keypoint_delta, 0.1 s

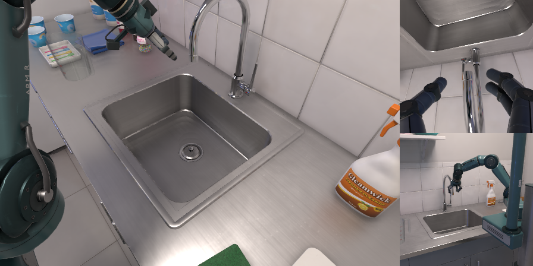R -77 297 565, 53 81 27, -45 -1 89, 49, tips 0 -32 122, 10 31 123, -10 31 123. Camera 1460, 1 72 69, 100 -1 0

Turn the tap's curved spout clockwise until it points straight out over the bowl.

R470494486501501495497502503t500500500i500500500m500500500
